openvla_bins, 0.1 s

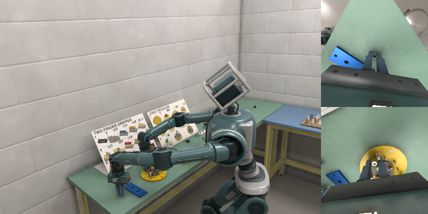R -84 378 1531, 6 95 32, 76 -25 59, 19. L -213 461 1337, 6 95 31, -97 -2 26, 13. Base. Camera 861, -6 -95 -31

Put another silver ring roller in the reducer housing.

127 118 125 128 128 128 45 128 123 126 128 128 128 1 128 128 128
